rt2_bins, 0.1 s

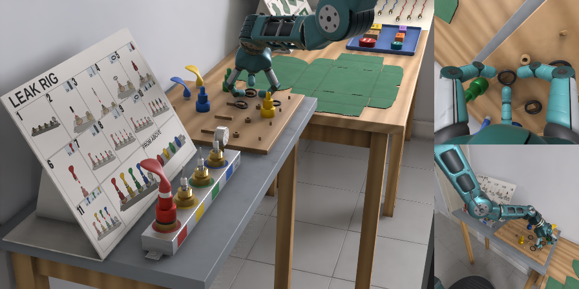R 362 -391 7, 5 -30 -95, -8 95 -30, 40, tips 0 -28 137, 25 14 136, -24 14 136. Base. Camera 262 1167 605, 11 -90 -43, -99 -12 0

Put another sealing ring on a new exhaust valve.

0 128 127 126 128 128 128 186 128 128 128 128 128 128 128 128 128 128 128 128
